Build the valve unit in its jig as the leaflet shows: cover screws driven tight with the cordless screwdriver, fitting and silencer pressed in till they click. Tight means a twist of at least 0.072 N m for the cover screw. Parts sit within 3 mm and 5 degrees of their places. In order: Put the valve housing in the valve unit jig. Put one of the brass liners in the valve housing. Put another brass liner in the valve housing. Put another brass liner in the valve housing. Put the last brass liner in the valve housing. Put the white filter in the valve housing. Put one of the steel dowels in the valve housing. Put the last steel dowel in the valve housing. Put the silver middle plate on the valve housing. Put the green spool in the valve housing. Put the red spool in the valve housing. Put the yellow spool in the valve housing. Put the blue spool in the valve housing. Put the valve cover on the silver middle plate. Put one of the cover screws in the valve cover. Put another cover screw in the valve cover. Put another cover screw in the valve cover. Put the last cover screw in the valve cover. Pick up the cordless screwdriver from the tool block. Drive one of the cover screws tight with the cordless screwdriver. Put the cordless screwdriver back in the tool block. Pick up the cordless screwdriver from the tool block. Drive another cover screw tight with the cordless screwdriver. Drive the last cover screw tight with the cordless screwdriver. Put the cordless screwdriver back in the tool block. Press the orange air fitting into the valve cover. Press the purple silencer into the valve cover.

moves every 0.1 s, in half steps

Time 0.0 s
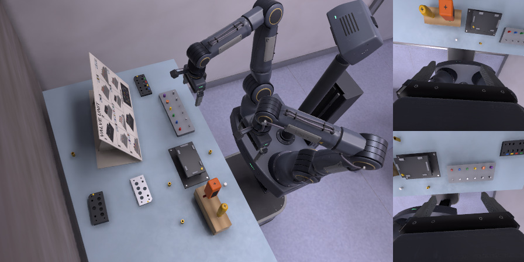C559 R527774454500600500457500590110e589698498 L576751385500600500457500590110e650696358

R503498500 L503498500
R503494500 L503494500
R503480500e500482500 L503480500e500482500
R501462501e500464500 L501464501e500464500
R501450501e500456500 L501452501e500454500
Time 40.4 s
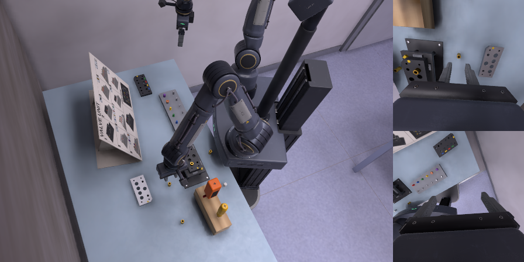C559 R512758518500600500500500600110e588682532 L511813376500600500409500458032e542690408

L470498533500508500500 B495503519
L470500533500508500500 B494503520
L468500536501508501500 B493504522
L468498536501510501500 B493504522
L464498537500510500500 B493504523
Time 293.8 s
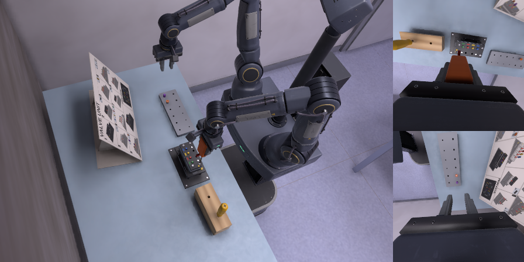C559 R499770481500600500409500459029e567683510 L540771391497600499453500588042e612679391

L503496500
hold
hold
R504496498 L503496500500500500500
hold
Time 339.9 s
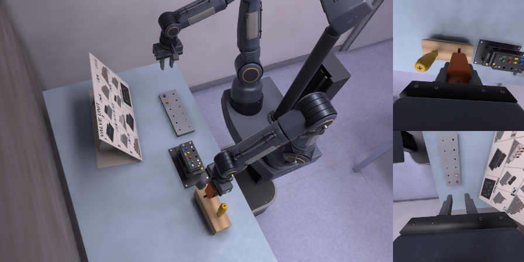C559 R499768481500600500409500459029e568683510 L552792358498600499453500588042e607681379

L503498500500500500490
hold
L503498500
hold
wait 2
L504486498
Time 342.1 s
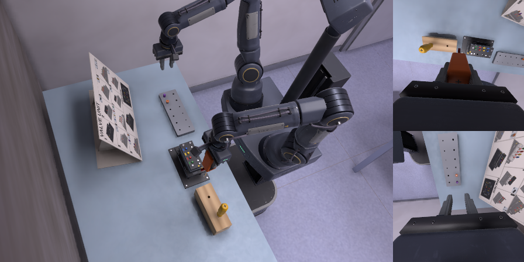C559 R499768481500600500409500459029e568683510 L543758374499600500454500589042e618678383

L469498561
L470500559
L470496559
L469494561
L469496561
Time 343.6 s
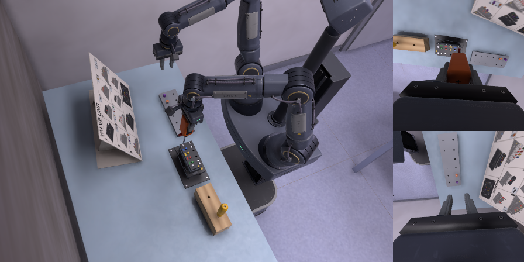C559 R499768481500600500409500459029e568683510 L523763410500600500454500589042e598683402

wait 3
L504498498
L506500500
hold
L503498500
hold
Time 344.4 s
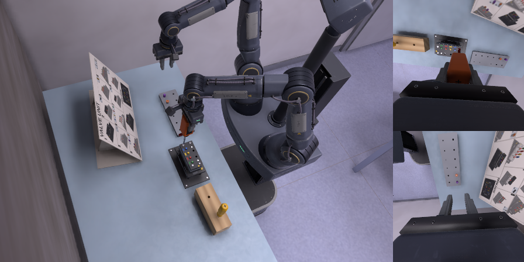C559 R499768481500600500409500459029e568683510 L523764410500600500454500589042e598683402

hold
hold
hold
hold
L504496498
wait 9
L506496500
hold
hold
hold
L501496499
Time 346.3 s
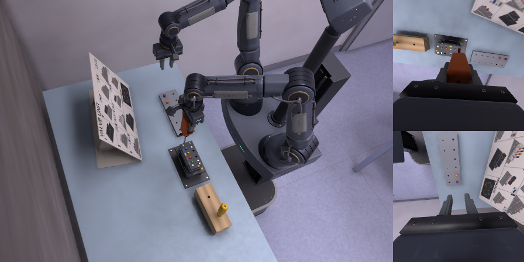C559 R499768481500600500409500459029e568683510 L523764410500600500454500589042e598683402

hold
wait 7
L504498498
L504500498
hold
L503500500
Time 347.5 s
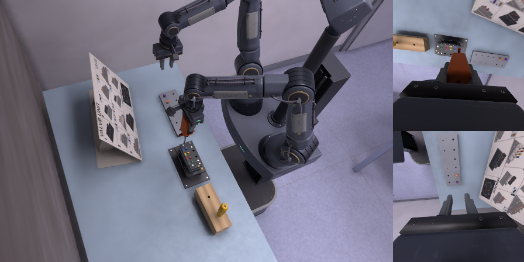C559 R499768481500600500409500459029e568683510 L523764410500600500454500589042e598683402

L503500500
L503500500
L503500500
L504502498
hold
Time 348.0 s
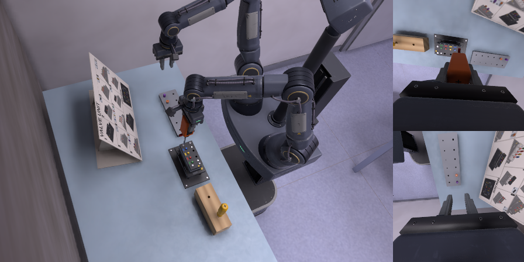C559 R499768481500600500409500459029e568683510 L524765410500600500454500589042e598683402

L501500499
L501500499
hold
L504500498
L504500498
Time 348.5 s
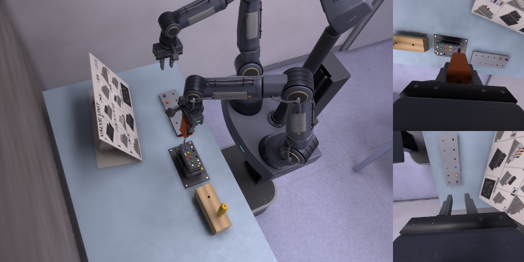C559 R499768481500600500409500459029e568683510 L523766410500600500454500589042e598683402

L504502498
hold
hold
hold
L504500498
R503496500 L503496500500500500500
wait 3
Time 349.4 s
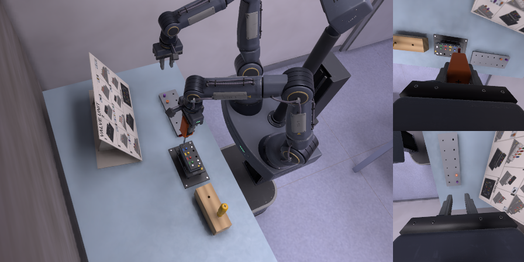C559 R499768481500600500409500459029e568683510 L523766410499600500454500589042e598683402

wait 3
L503498497
hold
L504500498
R503498497
hold
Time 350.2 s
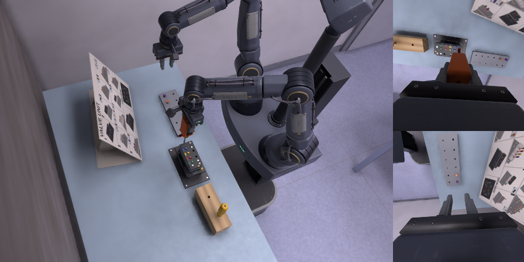C559 R499768481500600500409500459029e568683510 L523766410499600500454500589042e598683402

hold
hold
hold
hold
hold
L503498500
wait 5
R503496500 L501496499
L501492499
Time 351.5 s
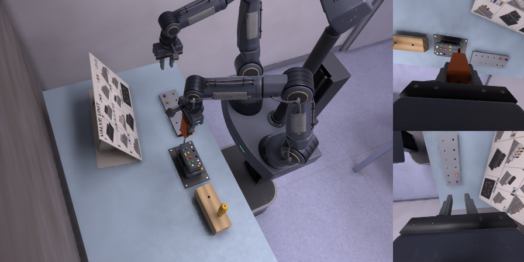C559 R499767481500600500409500459029e568683510 L523766410500600500454500589042e598683402

L503490500
L503490500
L503492500
L503494497
hold
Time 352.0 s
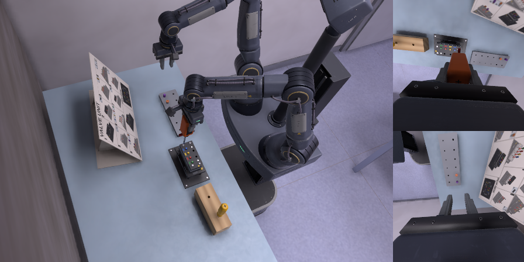C559 R499767481500600500409500459029e568683510 L523765410499600500454500589042e598683402

hold
hold
L503496500
hold
hold
hold
hold
hold
hold
hold
L503498497
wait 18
L499496501499500499500
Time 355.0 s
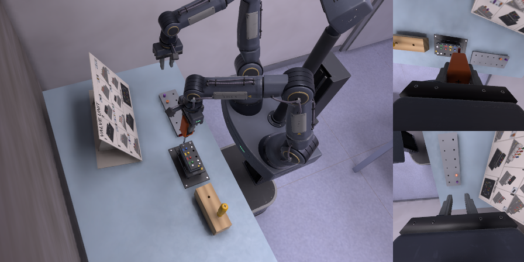C559 R499767481500600500409500459029e568683510 L523765410499600500454500589042e598683401

hold
L503498500
hold
hold
hold
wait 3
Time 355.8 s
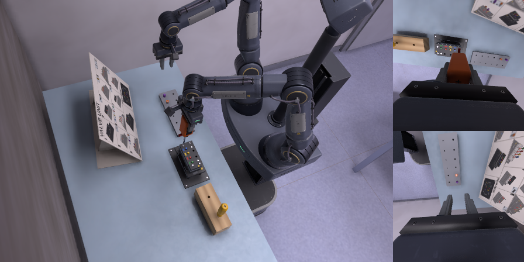C559 R499767481500600500409500459029e568683510 L523765410500600499454501589042e597684402

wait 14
L503498500
L503500500
L504502498
hold
L501500499500500500500
hold
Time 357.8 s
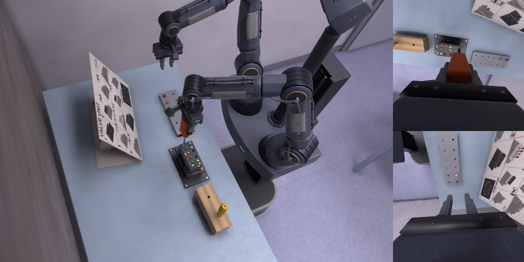C559 R499767481500600500409500459029e568683510 L523766410500600499454501589042e597684402

L503500500
L504500498
L504502498
L501500499
hold
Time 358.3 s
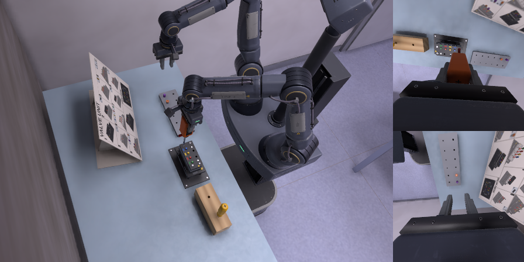C559 R499767481500600500409500459029e568683510 L523766411501600500454501589042e597684402

R503496500 L503496500
hold
R504496498
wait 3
L503500500
L503504500
L503506500
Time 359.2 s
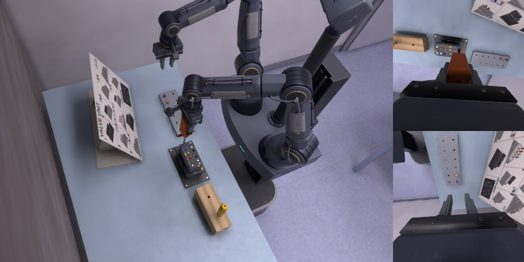C559 R500767481500600500409500459029e568683510 L523766411500600499454501589042e597684402

L504508498
R501498499
L503506497
hold
L503504500
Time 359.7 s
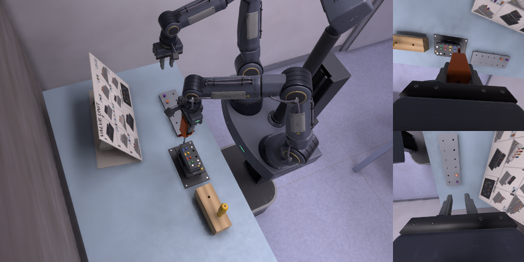C559 R499767481500600500409500459029e568683510 L523766411501600499454501589042e596684402

hold
hold
hold
L504504498
hold
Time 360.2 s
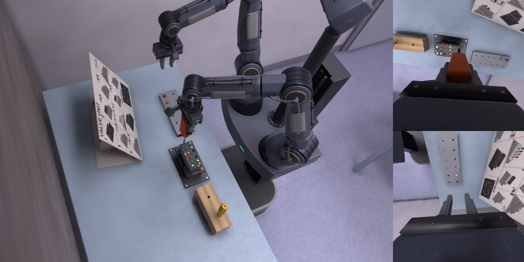C559 R499767481500600500409500459029e568683510 L523766411500600499454501589042e597684402

hold
hold
L503506500
hold
hold
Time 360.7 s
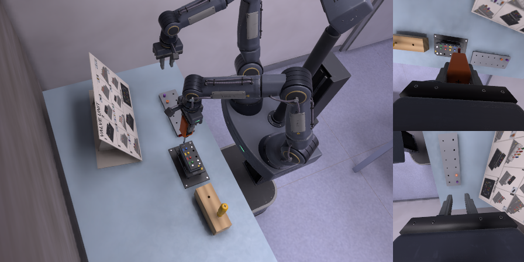C559 R499767481500600500409500459029e568683510 L523766411500600499454501589042e597684402

hold
hold
L504504498
hold
hold
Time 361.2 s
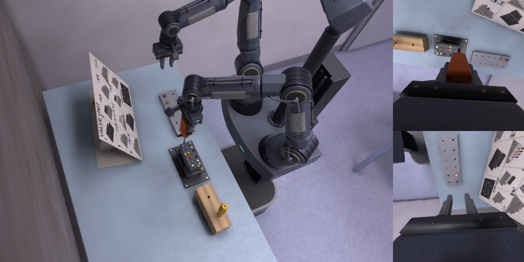C559 R499767481500600500409500459029e568683510 L523766411500600499454501589042e597684402

R503496500 L504496498
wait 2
R504498498
hold
L503498500
L503502500
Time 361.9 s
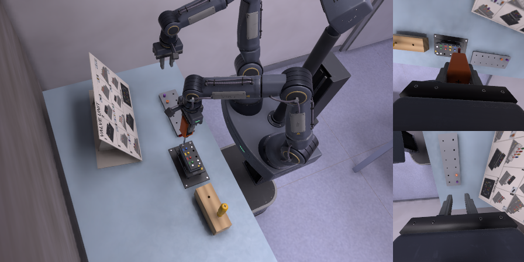C559 R499767481500600500409500459029e568683510 L523766411500600499454501589042e597684402

L503506500
L504510498
hold
hold
L501508499
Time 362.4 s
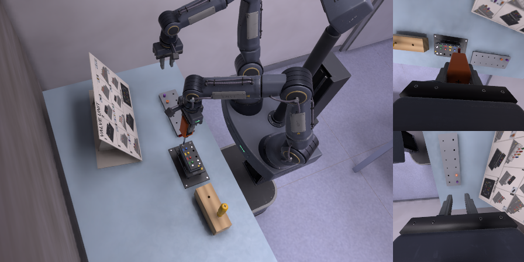C559 R499767481500600500409500459029e568683510 L523766411500600499454501589042e597684402

hold
L504508498
hold
hold
L504508498
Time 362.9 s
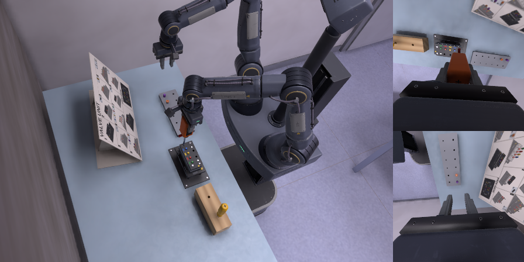C559 R499767481500600500409500459029e568683510 L523767411500600499454501589042e597684402

hold
hold
L504508498
hold
L504508498
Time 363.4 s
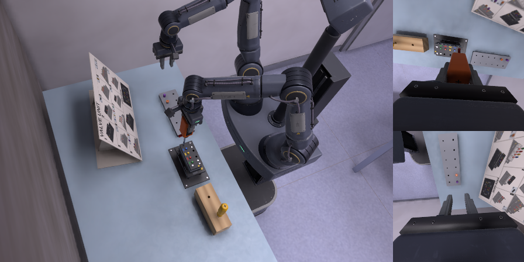C559 R499767481500600500409500459029e568683510 L523767411500600499454501589042e597684402

hold
L504510498
hold
hold
L504508498
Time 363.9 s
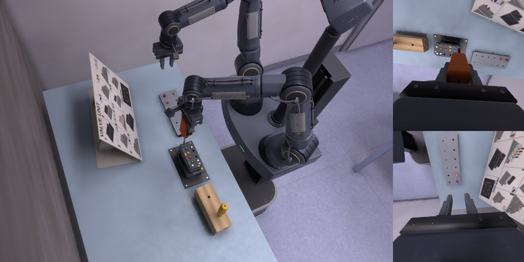C559 R499767481500600500409500459029e568683510 L523767411500600499454501589042e597684402

hold
hold
L506508500
hold
L504510498
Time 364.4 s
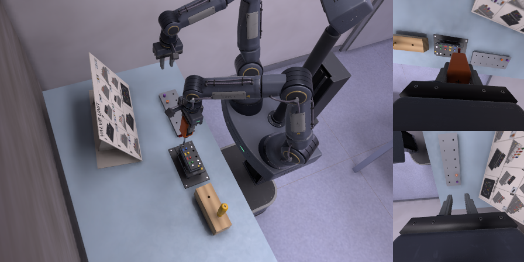C559 R499767481500600500409500459029e568683510 L523767411500600499454501589042e597684402

hold
hold
hold
hold
L506508500
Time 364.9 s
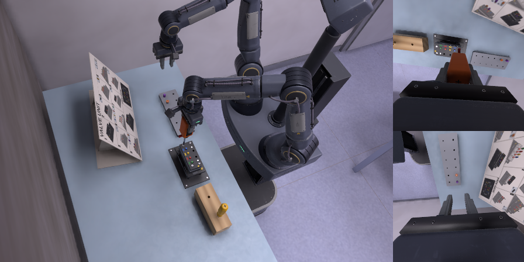C559 R499767481500600500409500459029e568683510 L523767411500600499453501588042e597684402

hold
hold
hold
L506510497
L506510497
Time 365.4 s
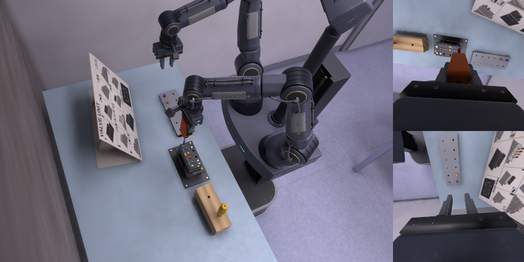C559 R499767481500600500409500459029e568683510 L523767411500600499454500589042e597684402

L504510498
hold
L506506500
hold
hold
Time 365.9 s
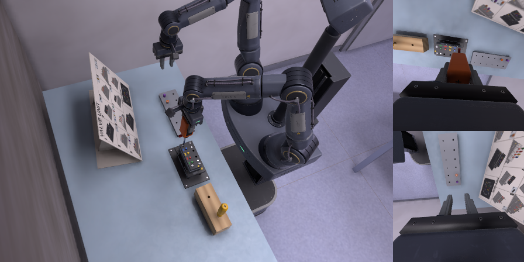C559 R499767481500600500409500459029e568683510 L523767411500600499454501589042e597684402

L504508498
L504508498
hold
hold
L507508498
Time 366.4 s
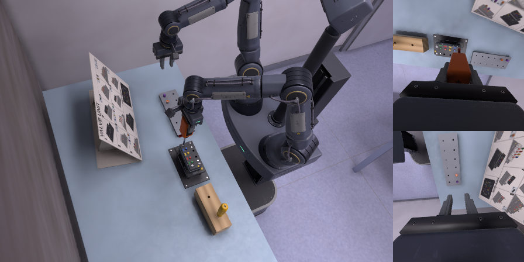C559 R499767481500600500409500459029e568683510 L523767411500600499454501589042e597684402

L504506498500500497500
hold
hold
hold
L506508500
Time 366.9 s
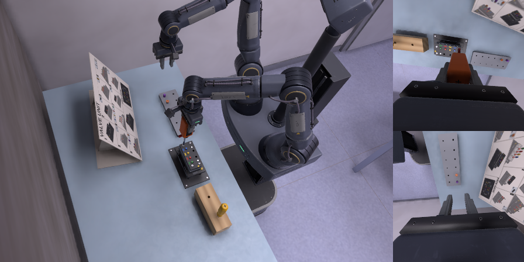C559 R499767481500600500409500459029e568683510 L523767411500600499453501588042e596684402

hold
hold
L506508497
hold
hold
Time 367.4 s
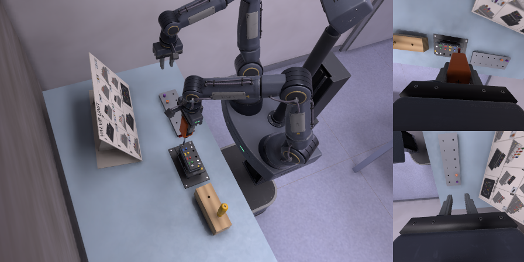C559 R499767481500600500409500459029e568683510 L523767411500600499453501588042e597684402

L506508500
L506508500
hold
hold
hold
